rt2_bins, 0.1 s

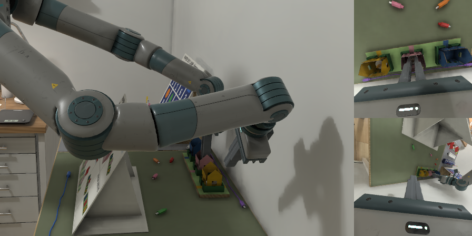R 691 -317 1021, -5 65 -76, -5 75 65, 0. L 732 85 845, 0 0 -100, 3 100 0, 11. Base. Camera 393 -1230 1412, 17 94 -29, 99 -16 5

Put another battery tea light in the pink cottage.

0 128 128 128 128 128 128 255 128 129 128 128 128 128 203 128 128 128
